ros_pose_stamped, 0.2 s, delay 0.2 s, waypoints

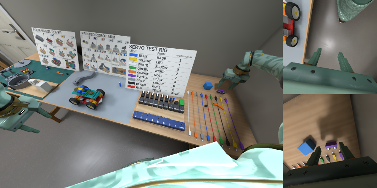R 428 -681 59, 0 0 -100, -61 -79 0, 60. L 381 359 144, 0 0 -100, -91 41 0, 55. Base. Camera 133 -18 536, 60 -15 -78, -24 -97 0
right_pose: {position: {x: 0.4276, y: -0.6809, z: 0.0586}, orientation: {x: 0.947, y: -0.321, z: -0.002, w: 0.000}}
right_gripper: {position: 0.0599}
left_pose: {position: {x: 0.3814, y: 0.3590, z: 0.1437}, orientation: {x: 0.545, y: -0.838, z: -0.001, w: 0.001}}
left_gripper: {position: 0.0548}
base: {forward: 0.0000, left: 0.0000, turn_left: 0.000}

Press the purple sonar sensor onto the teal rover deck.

right_pose: {position: {x: 0.4180, y: -0.6772, z: 0.0233}, orientation: {x: 0.943, y: -0.333, z: 0.002, w: 0.000}}
left_pose: {position: {x: 0.3813, y: 0.3589, z: 0.1436}, orientation: {x: 0.545, y: -0.838, z: -0.002, w: 0.000}}
base: {forward: -0.0004, left: 0.0000, turn_left: -0.001}
